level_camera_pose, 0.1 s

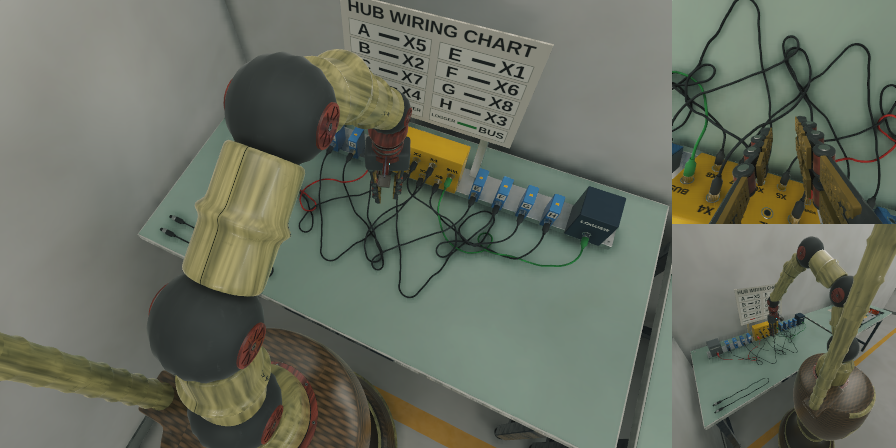R 38 918 545, 0 100 -2, -100 0 9, 28. Base. Camera 1923, -8 89 45, 100 9 0
R509730386500600498400500509028 B500500500

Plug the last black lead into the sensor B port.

R492732386499600498400499495028
